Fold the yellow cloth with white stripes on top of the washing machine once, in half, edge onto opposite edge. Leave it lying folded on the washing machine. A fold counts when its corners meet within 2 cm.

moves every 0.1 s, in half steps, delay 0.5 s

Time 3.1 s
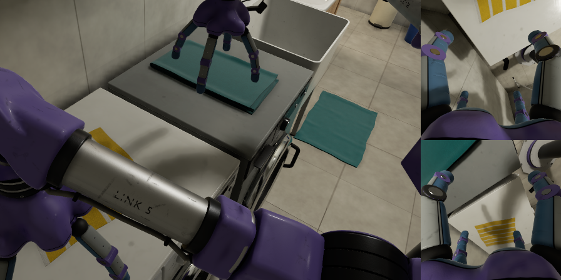C544 R518616437500600500469500405196t500390679i609500679m500609679r391500679 L458624307500600500531500595195t500610679i610500679m500390679r390500679

hold
Ri503500499r497500499
Ri513500494r487500494
Ri523500489r477500489
Ri526500486r474500486
Ri521500486r479500486
Ri514500489r486500489
Ri505500495r495500495
Ri508500493r492500493
Rt500501500i506500495m500499500r494500495
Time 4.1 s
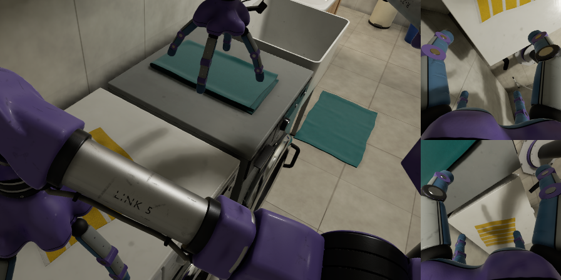C544 R518616437500600500469500405196t500390679i631500669m500609679r369500669 L458624307500600500531500595195t500610679i610500679m500390679r390500679

R500506500t500512500m500488500 L499500497
R499516502 L499500495
R497526501t500510500m500489500 L497502489500498500500
R497534501t500506499m500490499 L496502484
R498538499t500505500m500489500 L495504476498496499500
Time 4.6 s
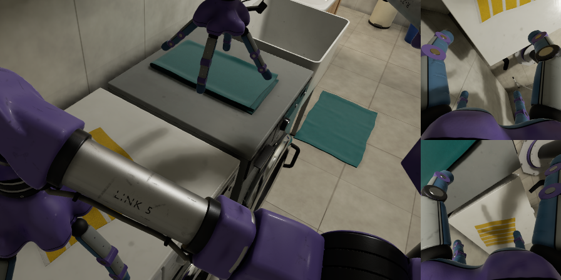C544 R518616437500600500469500405196t500390679i641500662m500609679r359500662 L458624307500600500531500595195t500610679i610500679m500390679r390500679

R498538499t500506500m500489500 L493504473
R498536499t500507500m500488500 L492504470497496501500
R500538500t500508500m500489500 L493502468497494501500
R500536500t500508500m500489500 L494504466
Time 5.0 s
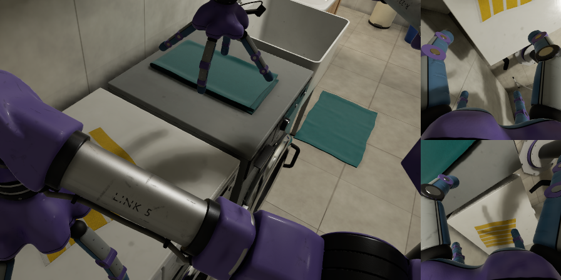C544 R518620437500600500469500405173t500404679i646500658m500596679r354500658 L457624306500600500531500595195t500610679i610500679m500390679r390500679

R501536498t500508500m500488500 L493504465498496499500
R503538499t500508500m500488500 L493504465498494499500
R503538502t500508500m500488500 L493502468
R503536499t500508500m500488500 L496502472499496502500
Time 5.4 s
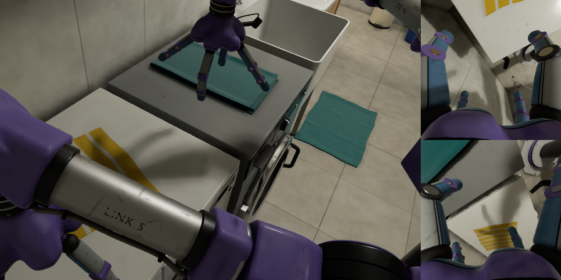C544 R518628437500600500469500405150t500412679i646500658m500581679r354500658 L456625300500600498528502596195t500610679i610500679m500390679r390500679

R502536497t500508500m500488500 L496502475497496501500
R490532489490502501500t500511500m500488500 L497502482
R473526482477504503500t500512500m500487500 L498500487
R458518473466506506500t500512500m500487500 L499500495
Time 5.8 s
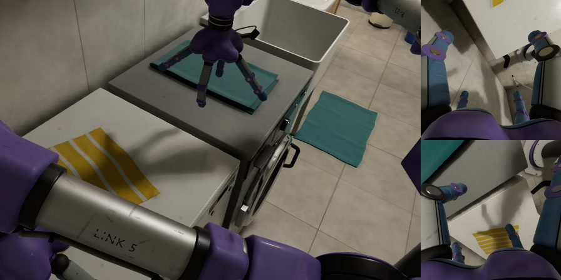C544 R518636437500600500469500405125t500422679i646500658m500567679r354500658 L454625292501600497524502597195t500610679i610500679m500390679r390500679

R452512467464506509500t500512500m500487500
R445506463464508514500t500512500m500487500
R443500462465508516500t500512500m500487500
R442494461465508519500t500512500m500487500
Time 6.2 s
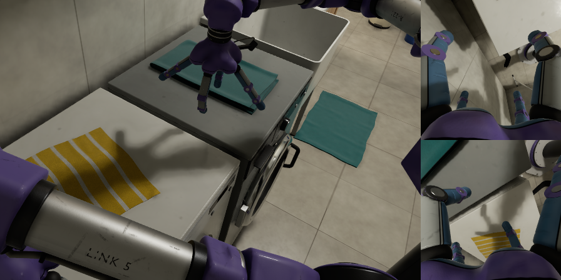C544 R517643436499600495468495405099t500434679i646500658m500553679r354500658 L454626288500600496522504597195t500610679i610500679m500390679r390500679

R444492460464508521500t500513500m500493500
R447488460465508524500t500513500m500494499
R452486460465508524500t500513500
R456486460466510522500t500503498m500493497
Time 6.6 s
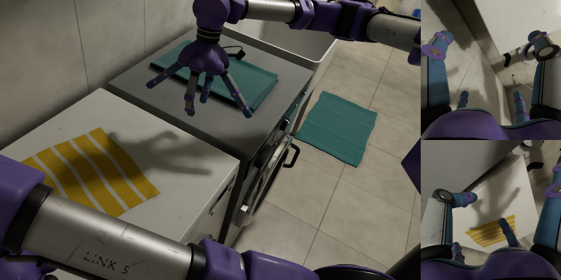C544 R506645428492595470465469412068t500450679i646500658m500537679r354500658 L453626287500600496522504597195t500610679i610500679m500390679r390500679

R460486462468510523500t500511494i497500503m500481490r503500503
R464486463467510525500t500505498i499500500m500494497r501500500
R469490466467510525500t500514495i497500503m500486492r503500503 L501500498
R474492469467512525500t500519490i494500505m500478485r506500505
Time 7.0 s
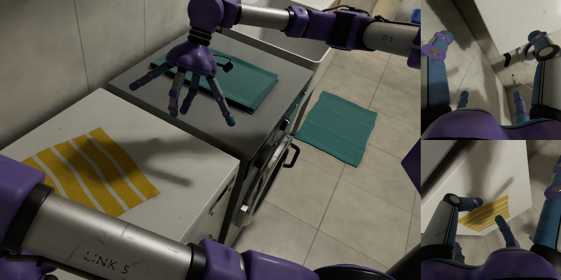C544 R495643419477582448467443425041t500466679i646500658m500527679r354500658 L453626287500600496522504597195t500610679i610500679m500390679r390500679

R479492469467514525500t500520488i492500506m500474482r508500506 L500502500500498500500
R484494472470514524500t500489508i503500497m500520511r497500497
R489494475470516524500t500486509i507500494r493500494 L500500500
R493494477472520523500t500488507
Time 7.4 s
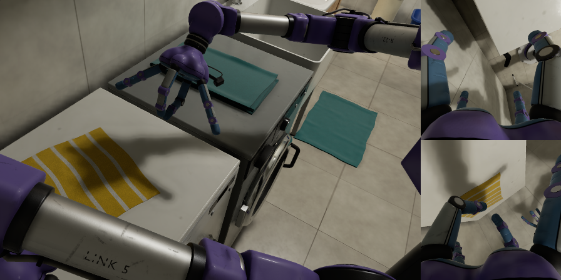C544 R486639410462563433474423442019t500476676i644500659m500515673r356500659 L453626287500600496522504597195t500610679i610500679m500390679r390500679

R495494481473524521500t500497501
R494492483475528518500
R491494483477532515500t500500499
R488496481482534510500t500498500
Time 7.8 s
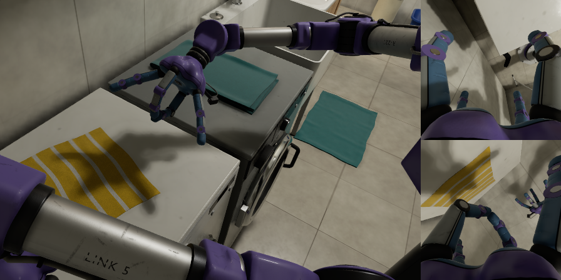C544 R481637403446539425484408463008t500483675i641500662m500510671r359500662 L453626287500600496521504598195t500610679i610500679m500390679r390500679

R487498483487534506500
R487496487489534503500
R491498495492534502500
R496500500493534500500
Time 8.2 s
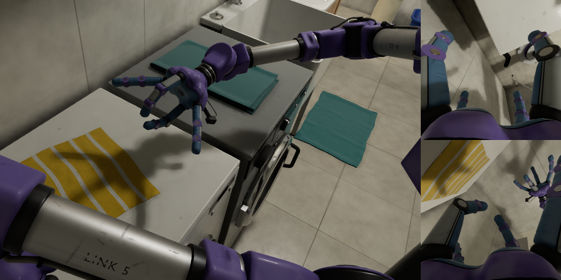C544 R479634400429517432492402483030t500476678i646500658m500526679r354500658 L454626287500600496521503598195t500610679i610500679m500390679r390500679

R501502505494534499500
R506500510493532500500
R508500514493530500500
R510504515492526498500
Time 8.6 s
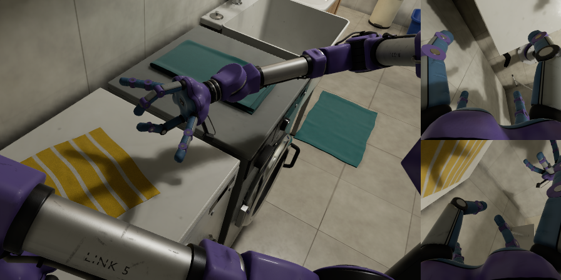C544 R476633397414508450494400494032t500474679i646500658m500526679r354500658 L454626287500600496521504598195t500610679i610500679m500390679r390500679

R510506515494524494500
R508504514494524490500
R504504509495522481500
R501504505495518474500
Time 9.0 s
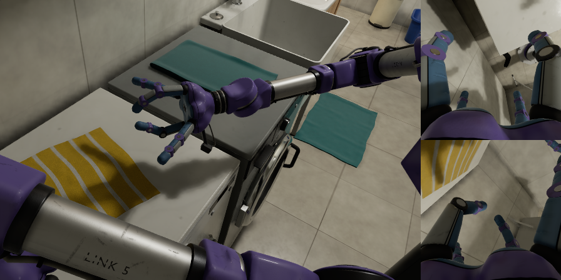C544 R476634400404506471493400501032t500474679i646500658m500526679r354500658 L454626287500600496521504598195t500610679i610500679m500390679r390500679

R499506502496514467500
R499506497498510468500
R500502496500506481500
R499500497
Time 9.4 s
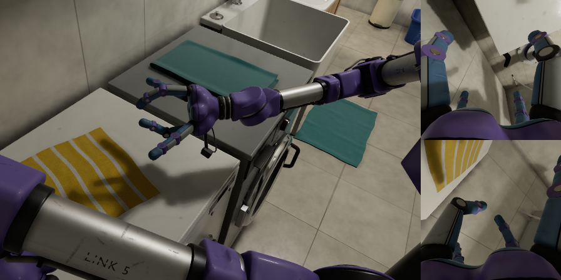C544 R478635404401511488488401507032t500474679i646500658m500526679r354500658 L454626287500600496521504598195t500610679i610500679m500390679r390500679

hold
hold
R498502496500500484500
R494504490499502467500
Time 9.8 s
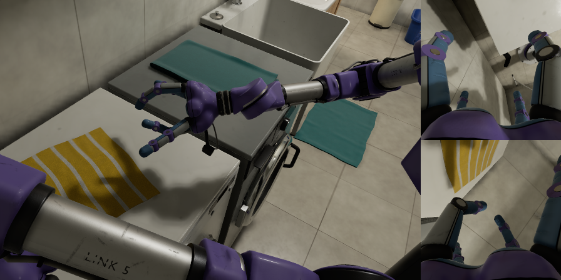C544 R478636404405531497469406511032t500474679i646500658m500526679r354500658 L454626287500600496521504598195t500610679i610500679m500390679r390500679

R495504481498502460500
R499506474501500459500
R501510470501498459500
R502516469499496458500
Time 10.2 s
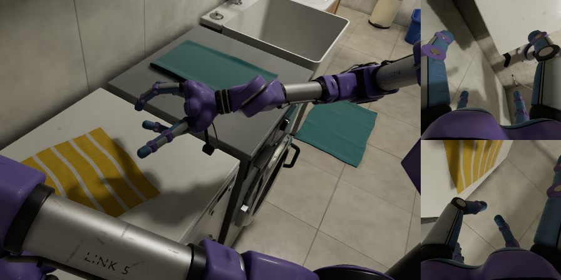C544 R478637404406533498467406511032t500474679i646500658m500526679r354500658 L454626287500600496521504598195t500610679i610500679m500390679r390500679

R503524467499496458500
R505530464501498459500
R505538461501498459500
R506542459502498457500
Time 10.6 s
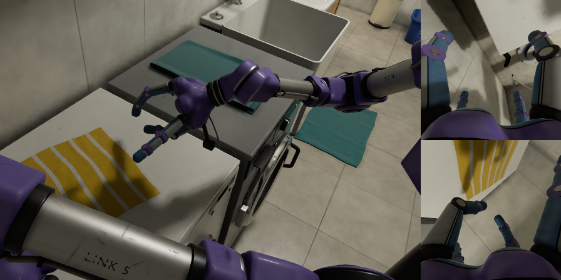C544 R478639400418558498442419511032t500474679i646500658m500526679r354500658 L454626287500600496521504598195t500610679i610500679m500390679r390500679

R506548459502498457500
R506550459504500458500
R506552459504500458500
R506552459504498458500
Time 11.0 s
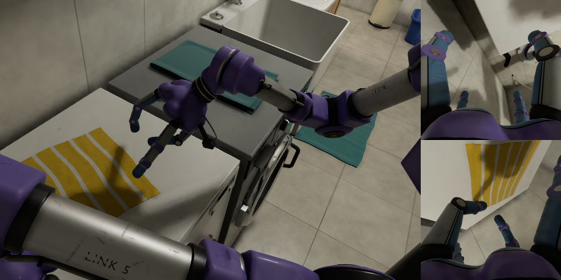C544 R479645392438579496421439509032t500474679i646500658m500526679r354500658 L454626287500600496521504598195t500610679i610500679m500390679r390500679

R505550461504498458500
R504546465506498462500
R503528479504498477500
hold
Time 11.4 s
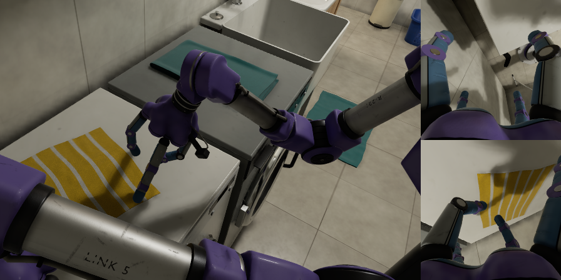C544 R482655384464593496407464506032t500474679i646500658m500526679r354500658 L454626287500600496521504598195t500610679i610500679m500390679r390500679

hold
hold
hold
R497510501500502496500
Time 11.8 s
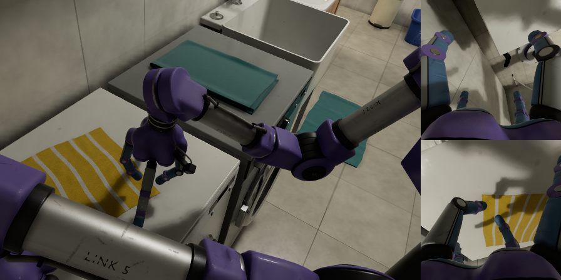C544 R484666376491600498400491504032t500474679i646500658m500526679r354500658 L454626287500600496521504598195t500610679i610500679m500390679r390500679

R496526500501502491500
R496534500502500489500
R497530501502500492500
R498522499500500496500
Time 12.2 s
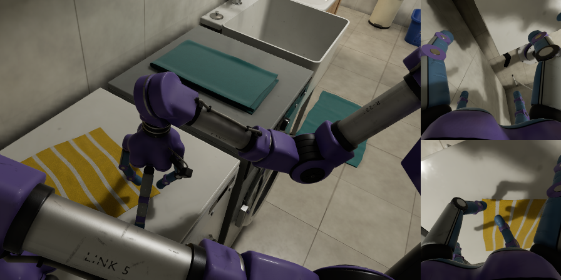C544 R484666376492600499400492504032t500474679i646500658m500526679r354500658 L453626287500600496521504598195t500610679i610500679m500390679r390500679

R500514500
R502508501
R500506500
R500506500
